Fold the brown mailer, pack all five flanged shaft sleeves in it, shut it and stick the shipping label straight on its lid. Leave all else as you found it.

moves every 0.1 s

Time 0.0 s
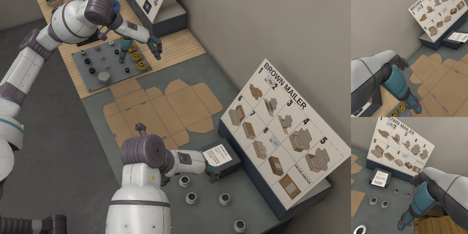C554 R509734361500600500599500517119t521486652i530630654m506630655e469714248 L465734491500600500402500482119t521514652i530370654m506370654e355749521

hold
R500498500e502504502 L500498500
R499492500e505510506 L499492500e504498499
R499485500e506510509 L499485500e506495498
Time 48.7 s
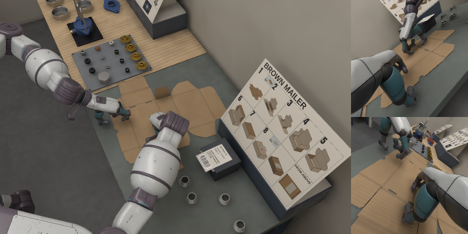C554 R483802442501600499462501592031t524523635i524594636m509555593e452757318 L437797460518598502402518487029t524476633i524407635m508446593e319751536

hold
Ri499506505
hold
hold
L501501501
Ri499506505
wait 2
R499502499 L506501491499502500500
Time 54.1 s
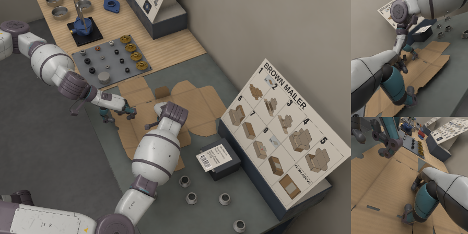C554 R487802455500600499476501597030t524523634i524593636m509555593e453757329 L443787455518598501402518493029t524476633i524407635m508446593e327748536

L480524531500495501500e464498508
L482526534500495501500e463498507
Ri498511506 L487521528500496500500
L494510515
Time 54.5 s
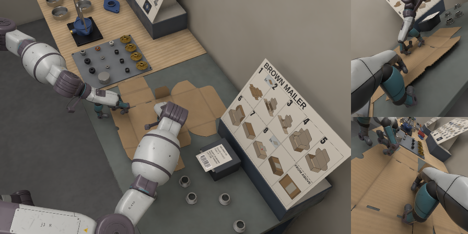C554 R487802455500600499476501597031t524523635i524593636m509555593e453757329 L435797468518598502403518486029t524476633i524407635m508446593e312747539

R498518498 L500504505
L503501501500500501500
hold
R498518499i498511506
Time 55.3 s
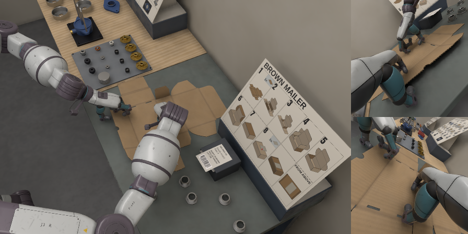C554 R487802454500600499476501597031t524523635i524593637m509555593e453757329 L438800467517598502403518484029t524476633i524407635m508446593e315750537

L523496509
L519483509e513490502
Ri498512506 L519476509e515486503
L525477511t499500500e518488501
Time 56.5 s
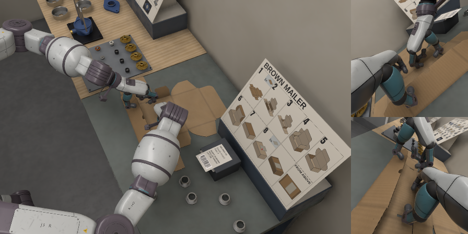C554 R487802454500600500476501597031t524523635i524594637m509555593e453757328 L465790477516599502403517485030t525476633i524407635m508446593e333745535

L502469503500513504500
L491474501499515503500
L480485503499517503500t500501501e481479511
L472493507499518503500e472481512
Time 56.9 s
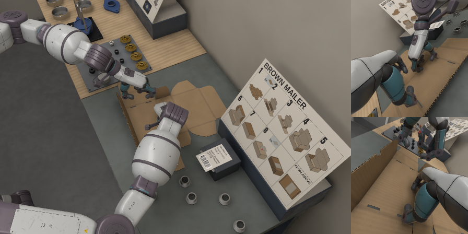C554 R487802454500600500475500597031t524523635i524594637m509555593e453757328 L461779478512599500401512506028t524475632i524407635m508446593e330736539

L468497510499518502500e466485511
L465500513499517501500e461488510
L464501514499517501500e460488509
L463503515499518501500e460489507
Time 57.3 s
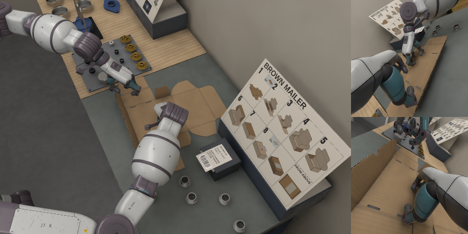C554 R487802454500600500476500597031t524523635i524594637m509555593e453757328 L446777483511599497406511532029t524476633i524407635m508446593e315730544

L470509513498515501500e468492504
L485520507e484502500
L497530502e497509498
L501534501
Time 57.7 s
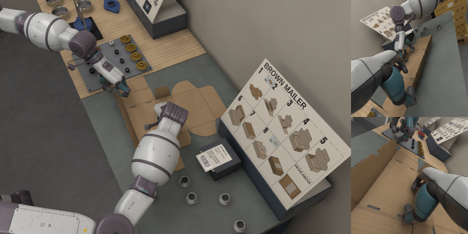C554 R487802454500600500476501597031t524523635i524594637m509555593e453757328 L438784486510599495411511544029t524476633i524407635m508446593e306730545

L509526504500500501500
L523509508
L534498509
L537497505
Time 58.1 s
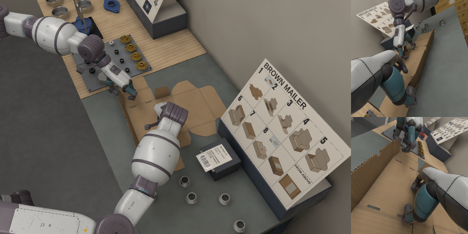C554 R487802454500600499476501597031t524523635i524594636m509555593e453757328 L446789488509599495411511544029t524476633i524407635m508446593e313733543

L534501497
L529505490e529504494
L523510485500502500500e525504494
L518512480500505499500
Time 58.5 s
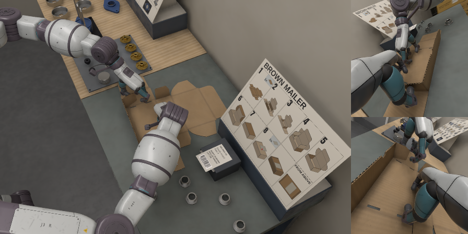C554 R487802454500600500476501597031t524523635i524594637m509555593e453757328 L458790483509599494411510545029t524476633i524407635m508446593e326736540

L512511476500509499500t501500499
L505508474500513500500
L500506476500516500500t501500500
Ri499511505 L495505477500517500500
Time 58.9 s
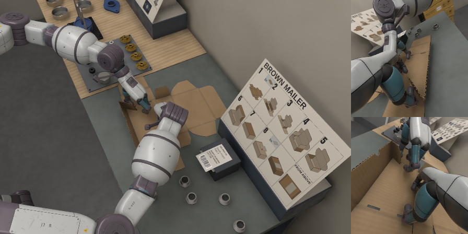C554 R487802454500600500475500597031t524523635i524594636m509555593e453757328 L460793472508599493421511561029t524476633i524407635m508446593e333739537

L491506480500518500500
L490506483499518500500t501500500
L491506487499517501500e507503497
L493505492500514501500
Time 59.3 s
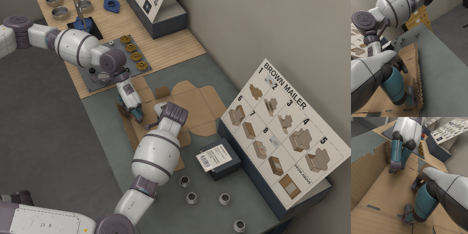C554 R487802454500600500476501597031t524523635i524594636m509555593e453757328 L455795464507599492440511580030t524476633i524407635m508446593e336741535

L496494496500510501500
L498476499
L501463501
L502465502e503483504
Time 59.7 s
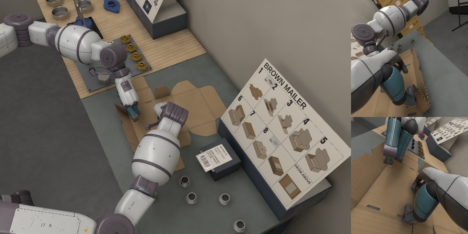C554 R487802454500600500476501597031t524523635i524594636m509555593e453757328 L453785463506599491448510585030t525476633i524407635m508446593e338738536

L504472511500501500500e502484504
L508478529501502500500e499487504
L511483544502502499500t499500500e499490503
L513490551502503499500e499492502
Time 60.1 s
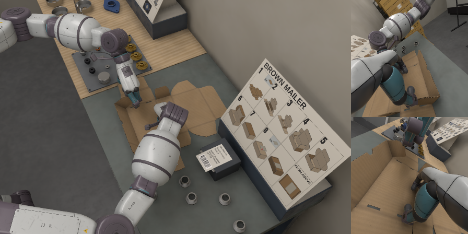C554 R487802454500600500476500597031t524523635i524594636m509555593e453757328 L456774473507600493450509586030t525476633i524407635m508446593e338732537

L514496553502503499500
L515498554503503499500
Ri499510506 L512499544503502499500
L506500523
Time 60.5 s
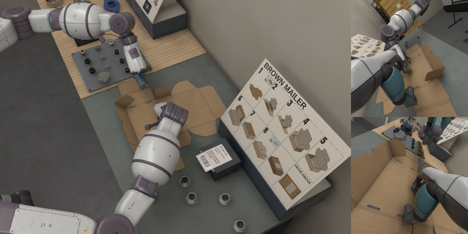C554 R487802454500600500476501597031t524523635i524594636m509555593e453757328 L461772494509599496454508588030t524476633i524407635m508446593e339731537

hold
L502502501
hold
hold
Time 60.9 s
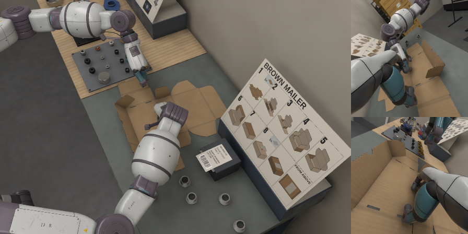C554 R487802454500600500476501597031t524523635i524593636m509555593e453757329 L462771496509600496454507588030t524476633i524407635m508446593e339730537

Ri499511506
L502503502
hold
L502503501
hold
Ri499512506
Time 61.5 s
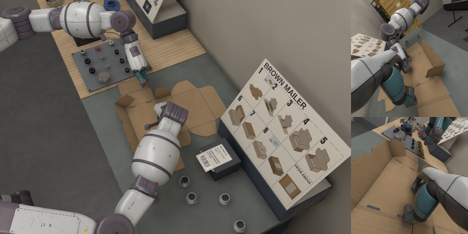C554 R487802454500600500476501597031t524523635i524593636m509555593e453757329 L462772496509600497454507588030t524476633i524407635m508446593e339731537

hold
Lt500502504i500497506m500500504
Lt500510514i500486516m499499522
Lt500524519i502473518m498475548
Lt499532514i504469511m498435555
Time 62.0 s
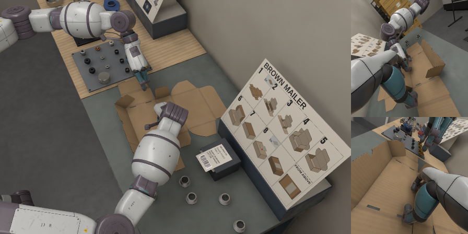C554 R487802454500600500476501597031t524523635i524593637m509555593e453757329 L462772496509600497454507588063t524493650i525385653m507435630e339731537

Lt499525506i506482504m499435537
Lt498513500
Lt498505499i502498500m500478501
Lm500488499
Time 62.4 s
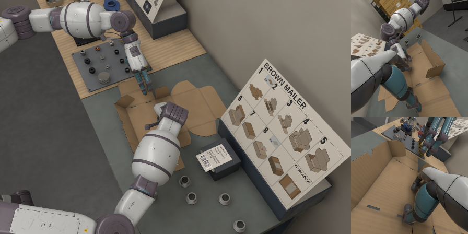C554 R487802454500600500476501597031t524523635i524593637m509555593e453757329 L462772496509600497454507588119t522513652i530372654m506375655e339731537

hold
R498516499 L502502501t500499500i500501500m500501499
R498503499 L506503495502502500500t500495501i500504500m500507500
R498488498t500501498i499506502 L511504488504503500500t500492501i500507500m500510500
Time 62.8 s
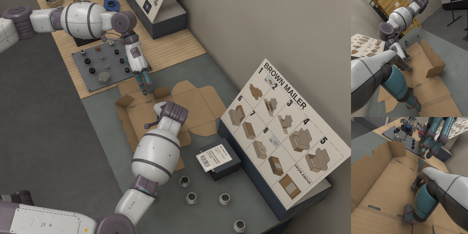C554 R486800454500600498475502597034t524523635i523599641m509555593e453757328 L463772494509600498455506589113t522510653i530379656m506375654e340731537

R500477489499501499500t500503500i500497499m500500499 L512506484505504499500t500490501i500507499m500511501e515496495
R501469476502504500500t500506499i502486494m500500496 L510507484505503499500t500490500m500511500
R499467465504505501500t500510499i502483495m500499496 L506511487504502499500t500490500i500505499m500511500
R497468462505507502500t500498498i500499497m500500501 L504517490502502499500t500489500i500507500m500511500
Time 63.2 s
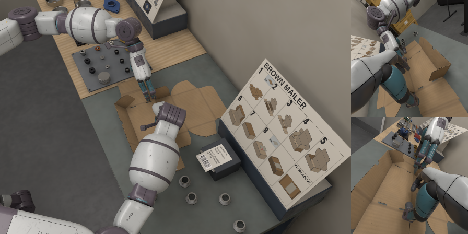C554 R486787443500600502481498598020t524530634i525586635m509554590e454753318 L467776488511599504459500591089t522497653i530386655m506389654e346730534

R489476466505511501500t501496499e495494451 L502521496t500489500i500509500m500511500
R479485471504514501500t500494500i499507500 L501523499t500489500i500511500m500511500
R473492475502516501500 L500522501500500500500t500490500i500511500m500505500
R472493477502517501500 L500521500t500497500i500504500m500504500e500506498
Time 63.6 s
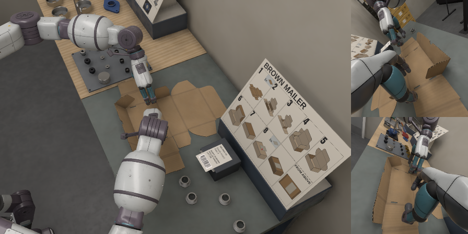C554 R476780431501600507504493600029t524524633i524593635m509555593e450752297 L467786488511599504460500592065t522484653i530399655m506400654e346735533

R471495477502517501500 L500521499t500498500i500504500e501506498
R472495477502516500500 L500520499m500501500e500507498
R471496477502516500500 L500514500t500490499i500508499m500504499
R473495479501516501500 Lt500499500i500501500m500501500
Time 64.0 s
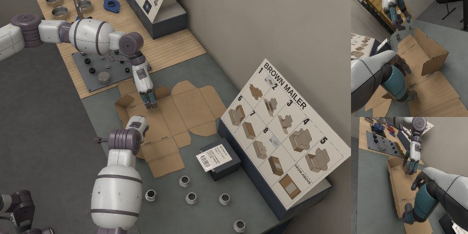C554 R464778422503599510529490595029t524524633i524593635m509555593e444751282 L468792488511599504460500592056t522480653i530404654m506403654e346737532

R482497486501510501500
Lt500503500
hold
R501502501499500500500 L500503500
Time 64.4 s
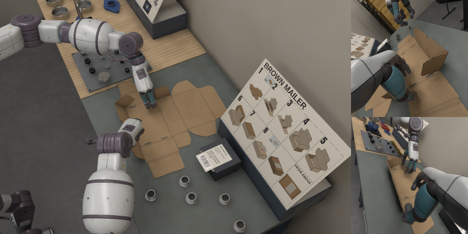C554 R461777420504599510534489593029t524524633i524593635m509555593e441751278 L468792488511599505460500592059t522482653i530402655m506402654e346737533

L500507500
L500513500
L500519500
L500522500
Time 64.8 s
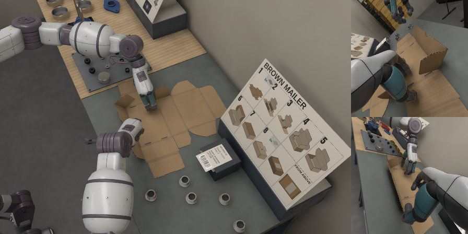C554 R460777419504599510534489593029t524524633i524593635m509555593e442751279 L468796487512599504460501592059t522482653i530403654m506402654e346739532

L499522501
hold
L500522502t501500501i501498501
Li502497501
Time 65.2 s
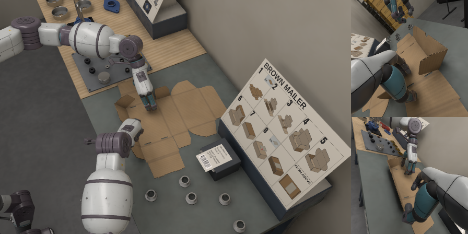C554 R460777419504599510534489593029t524524633i524593635m509555593e442751279 L468796487512599504460501591059t521483653i529404654m506402654e346740532

hold
Li502496501
R503502502
R505503503 Li502495501
hold
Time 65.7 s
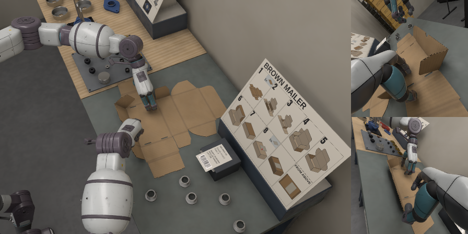C554 R460777419504599510534489593029t524524633i524593635m509555593e442751279 L468796487512599504459501591059t521483653i530404654m506402654e346740532

hold
L499523502i502494501
hold
R503502502
R503514502
R503531502 Li501493501
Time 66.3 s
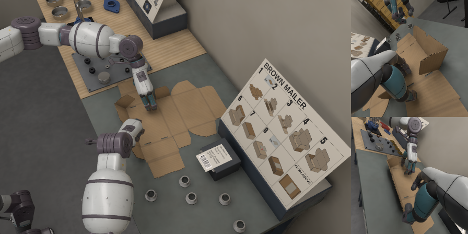C554 R461779419504599510534489593029t524524633i524593635m509555593e441752279 L468796487512599504459501591059t521482653i530403654m506402654e346740532

R503540501
R504541501
R513524507e499506503 Li502493502
R524500514
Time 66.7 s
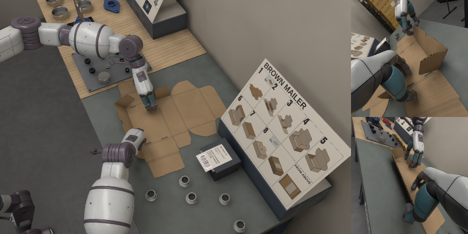C554 R462794420504599510534489593029t524524633i524593635m509555593e438758278 L468796487512599504459501591059t521482653i530403654m506402654e346740532

R529487521 Lt501500500i502492502
R525490525
R519496528
R512501529 Li502491500
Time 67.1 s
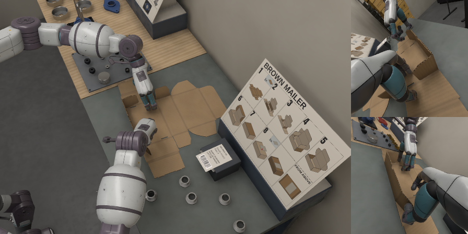C554 R472789429504599510534489593030t524523634i524593635m509555593e444757289 L468796487512599503459502591058t521481653i530403655m506402654e346740532

R504507530500497500500 Lt501501500
R498510530500493500500 Lt501501501
R491511526500489500500t501500499
R485509522500486500500 Lt501502501
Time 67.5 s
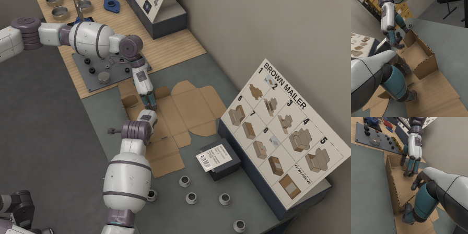C554 R471792441503599510525490596030t523524633i524593635m509555593e447760301 L468796487512599504459501591059t522481653i530403654m506402654e346740532

R482508517500484500500 Li501491501
R480509513500483500500e504498510
R482509508500482500500t501501500
R484510505500482501500 Li501490501
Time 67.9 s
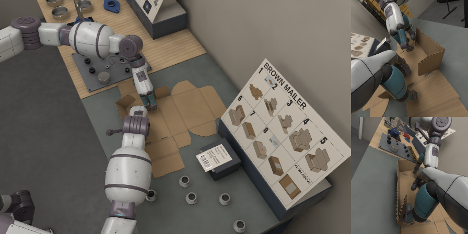C554 R462794447501599510499490599030t524524633i524593635m509555593e448760305 L468796487512599504459501591058t521481653i530403655m506402654e346740532

R488509503500484501500
R491507501500487501500t501500501 Lt500503500
R496491501500492501500
R500472501 Lt500504500
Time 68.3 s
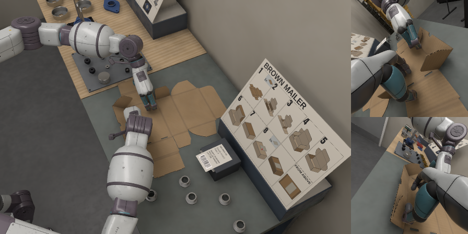C554 R457794447498599511480489597029t524524633i524593635m509555593e449760307 L468796487512599504460501591059t521481653i530403655m506402654e346740532

R503464501
R503469501 Li502489501
R512475496500503501500t499500500
R525480488500507501500e503485486
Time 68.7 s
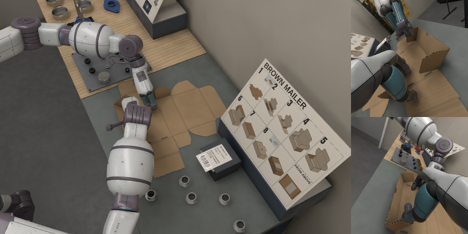C554 R458780446499599511481489598029t525524634i524593635m509555593e452754308 L468796487512599503459502591059t521481653i530402655m506402654e346740532

R536489480501511501500e500487477
R542499476501514501500 Lt500505501
R544508473501514501500
R545509473502512500500
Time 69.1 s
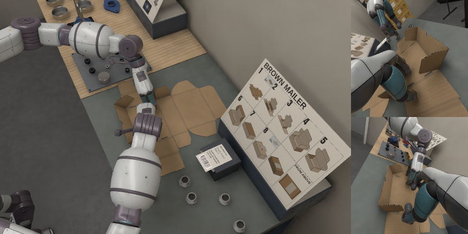C554 R474777435500599513500487599029t524524633i524593635m509555593e450750297 L468796487512599504459502591059t521482653i530403655m506402654e346740532

R540513470502507500500 Li502488500
R534518466501500500500
R530521463501495500500e490498473
R527524461501492500500e490499475 Lt500506501
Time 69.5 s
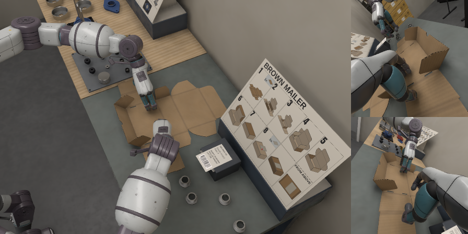C554 R488783419500599515502485599029t524524633i524593635m509555593e445750285 L468796487512599504459501591059t521481653i530402654m506402654e346740532

R525527463501491500500e489503480
R522532467501491501500e490506486
R516533478501494501500
R509533491 Lt500507500i501488501
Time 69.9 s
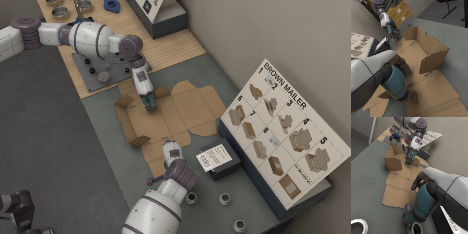C554 R496795405498598518490482598029t524524633i524593635m509555593e441753278 L468796487512599505459500591059t521481654i530403654m506402654e346740532

R504527499 Li501487501
R502519502
R502511502
Rt500499500
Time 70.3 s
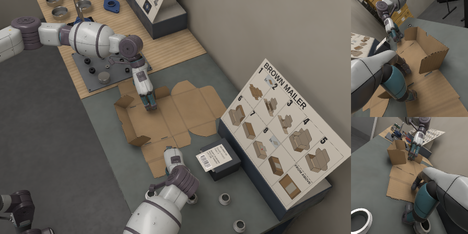C554 R496802404498598518490482598028t524525633i524593635m509555593e440755279 L468796487512599504459501591059t521481653i530402654m506402654e346740532

hold
Lt501508500i502487501
R502505502500500500500
R500504505
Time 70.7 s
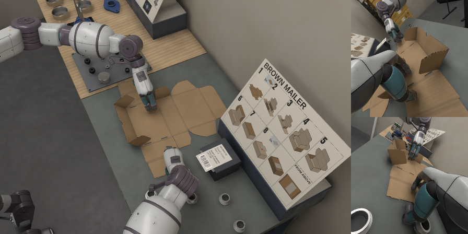C554 R496802404499599517490483598029t524524632i524593635m509555593e440755279 L468796487512599504460501591059t521482653i530403654m506402654e346740532

R498502510t501498501 Li502486501
R497502513
R498502512t501499501
R499499507 Li502485501
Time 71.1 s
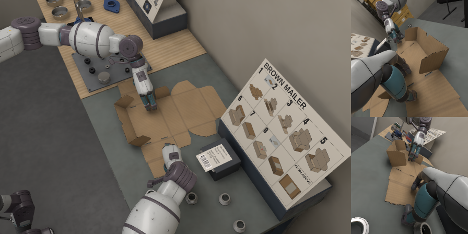C554 R495801407499599517490483598032t524521634i524593635m509555593e441756281 L468796487512599503460502591059t522482653i530403655m506402654e346740532

R499496506t501502500
R500491506 Lt500507501
R499487508t502504498 Li502484501
R498483511 Li502483500
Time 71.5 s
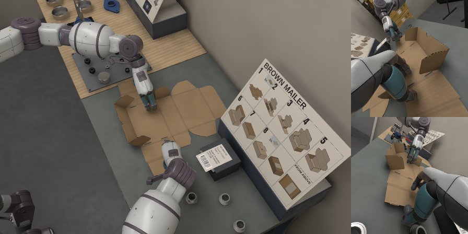C554 R494796408499598517490483598033t523520635i524593635m509555593e441755281 L468796487512599503460502591059t522482653i530404655m506402654e346740532

R496481514t502505497e507491505
R494482518t502505497 Li502482500
R493484521t502505497
R492489523
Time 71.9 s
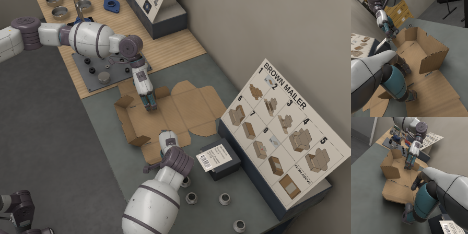C554 R492787415499599517489483598028t524525632i524593635m509555593e444751284 L468796487512599504459501591060t521482653i530401655m506402654e346740532

R493493522
R497492513t502501501 Lt500508500
R504487500t499499501 Li501485500
R511484499t499498501 Lt500509500
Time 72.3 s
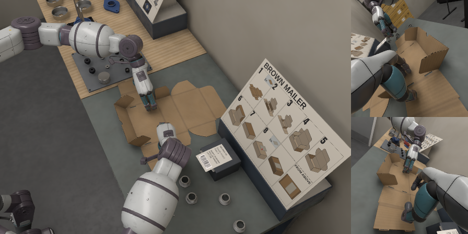C554 R491781418499598517490483598027t525526632i524593635m509555593e446750287 L468796487512599504460502591059t521481653i530401655m506402654e346740532

R517485508 Li501486500
R527491522500497500500t499498501 Lt500509500
R536499532499495500500e516497546
R539508536499494501500e516497553 Li502487499
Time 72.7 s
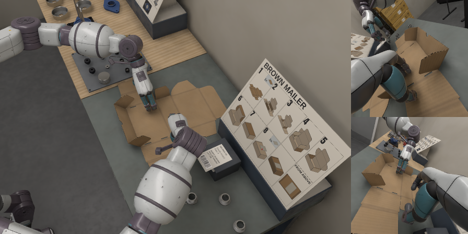C554 R503777427497598517485482597029t524524633i524593635m509555593e451749299 L468796487512599503460502591060t521482653i530400655m506402654e346740532

R538515536500494500500e513499554 Lt501509501i502487500
R528531526500496500500
R515545513
R506549504 Lt500499500i500499500m500501500
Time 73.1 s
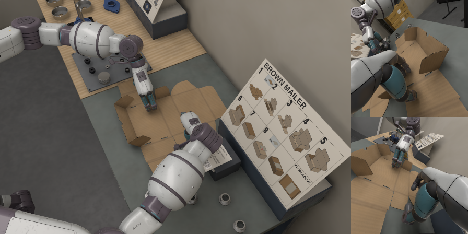C554 R512791435495598517480482596030t524524633i524593635m509555593e454752316 L468796487512599504460501591061t521482653i530399654m506402654e346740532

R503542501 Lt500494500i500504500m500502500
R503531501 Lt501489499i500507500m500503500
R502522501e497504499 Lt501489499
R502513502e499500499 Lt501491499i500506500m500500499
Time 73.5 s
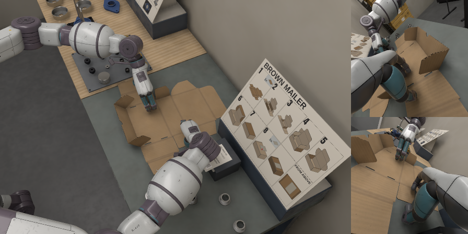C554 R512802435496598517480482596030t524524633i524593635m509555593e452757317 L468796487512599504460501591059t521482653i530399654m506405654e346740532

Re500500499 Lt501494500i500505500m500499500
Lt501496500i500504500m499498500
Lt501496500
Lt501497500i501502500m500498500
R500504505 Lt501497500
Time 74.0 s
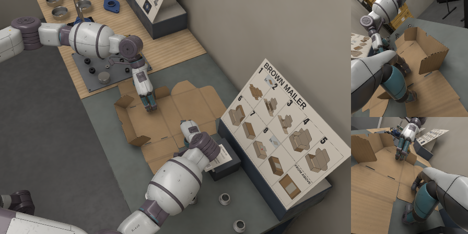C554 R512802435497598517480482596029t524524633i524593635m509555593e452757317 L468796487512599504460501591061t520483653i529400654m506403654e346740532

R499503509 Li501502501
R498502511 Lt501496500i501503501
R499502510 Lt501494500i500504501m500501500
R500500507 Lt501493500i500505500m500502500
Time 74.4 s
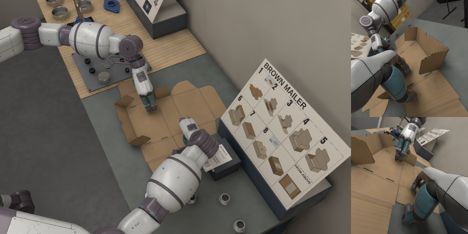C554 R511801438497598517480483597031t524522634i524593635m509555593e452757319 L468796487512599504460501591062t520483653i529400654m506402654e346740532

R500497506500500500500 Lt501492500
R500492507t501503499
R499489508 Lt501493500
R498486510t501504498 Li501503501m500499500
